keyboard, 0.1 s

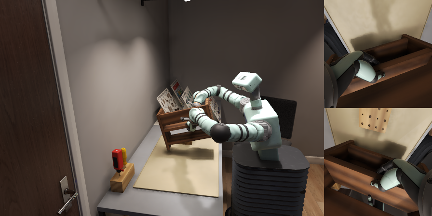R 163 585 1528, -66 18 -73, 32 95 -6, 11, tips 13 28 103, 18 51 106, 3 52 105. L 144 585 1429, -35 18 92, -32 -94 7, 11, tips 14 -30 103, 18 -53 105, 4 -54 106. Base. Camera 821, -1 31 95, 100 4 0

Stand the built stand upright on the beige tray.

R> f4 j2 x11 L> f4 j2 x11
